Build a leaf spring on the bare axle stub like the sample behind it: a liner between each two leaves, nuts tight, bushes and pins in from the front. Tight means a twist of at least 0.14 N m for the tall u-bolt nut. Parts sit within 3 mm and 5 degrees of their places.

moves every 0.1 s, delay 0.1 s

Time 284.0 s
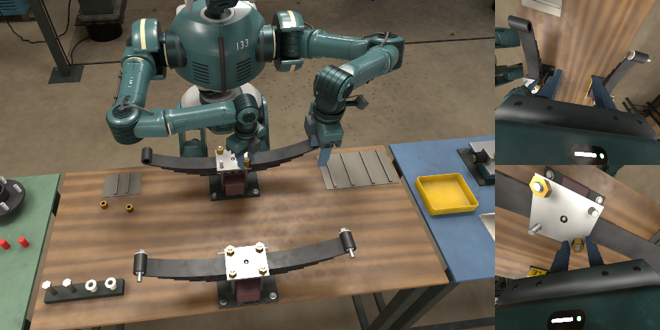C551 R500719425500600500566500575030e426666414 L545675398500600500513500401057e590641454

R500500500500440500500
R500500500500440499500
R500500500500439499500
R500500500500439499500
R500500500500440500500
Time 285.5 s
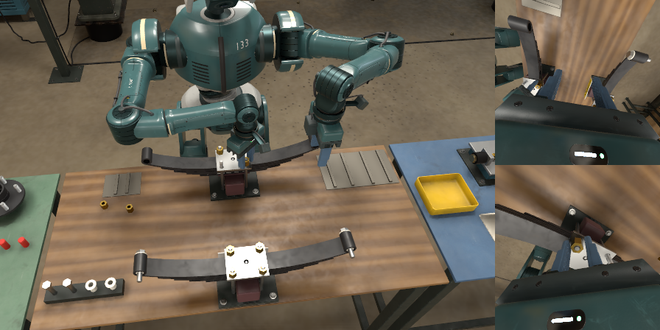C551 R500719425500600500440500420023e426666414 L545675398500600500513500401057e590641454

hold
hold
R500500500500500500500
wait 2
R500500500500524500500
R500500500500549500500
R500500500500559500500
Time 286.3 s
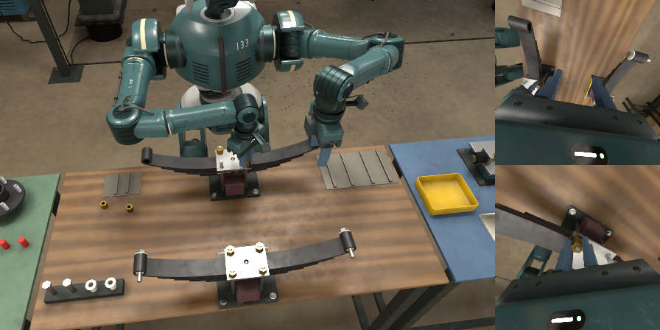C551 R500719425500600500427500432018e426666414 L545675398500600500513500401057e590641454

R500500500500560501500e500496499
R500500500500560501500
R500500500500560500500
R500500500500560500500
R500500500500560500500
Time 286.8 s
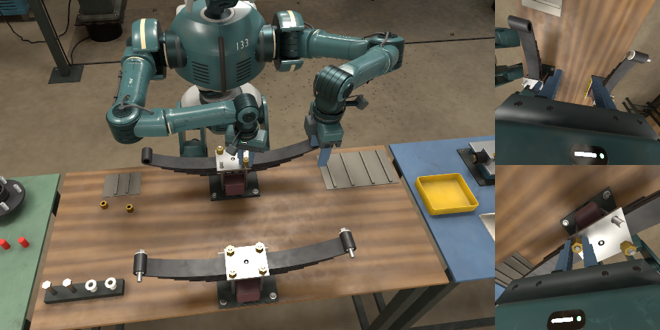C551 R500719425500600500406500533018e426665414 L545675398500600500513500401057e590641454

R500500500500560500500
R500500500501560500500
R500500500501560500500
R500500500500560500500
R500500500500561500500
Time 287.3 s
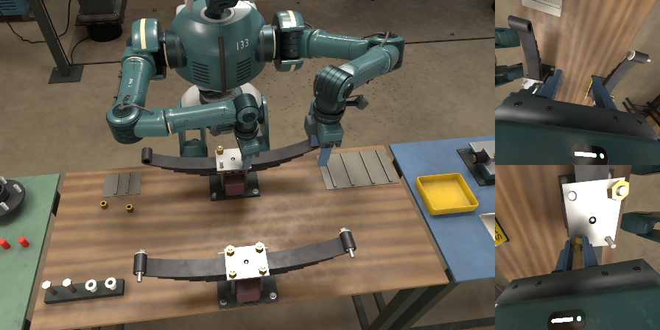C551 R500719425500600500485500599018e426665414 L545675398500600500513500401057e590641454

R500500500501560500500
R500500500501560500500
R500500500500560500500
R500500500500560500500
R500500500501560500500
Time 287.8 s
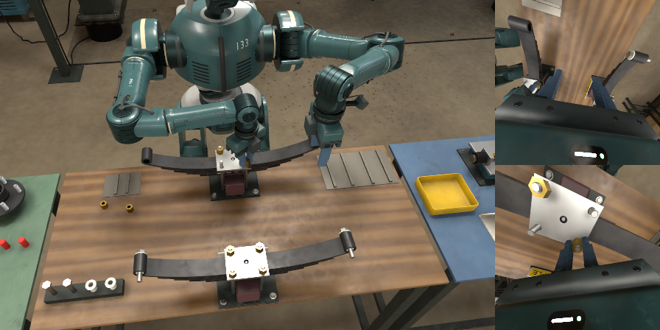C551 R500719425500600499581500559018e426665414 L545675398500600500513500401057e590641454

R500500500501561500500
R500500500501560500500
R500500500501560500500
R500500500501560500500
R500500500501560500500
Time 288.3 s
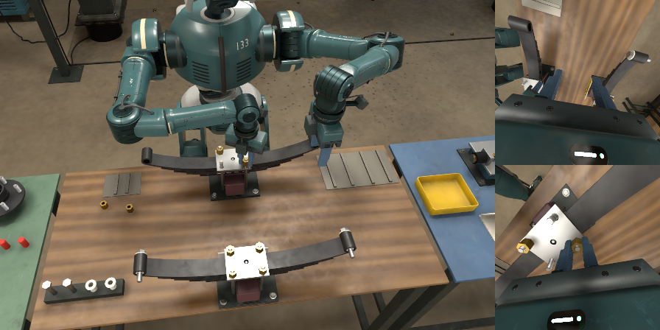C551 R500719425500600500590500455018e426665414 L545675398500600500513500401057e590641454

R500500500501556500500
R500500500500536500500
R500500500500515500515
R500500500501503500512
hold
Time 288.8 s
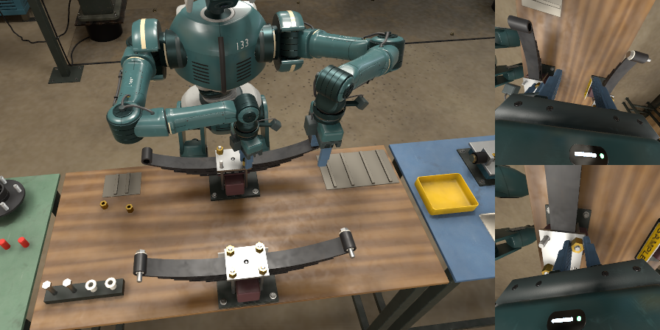C551 R500719425500600500544500410028e426665414 L545675398500600500513500401057e590641454

hold
R500500500500496500500
R500500500500475500500
R500499500500453500500
R500499500500442499500
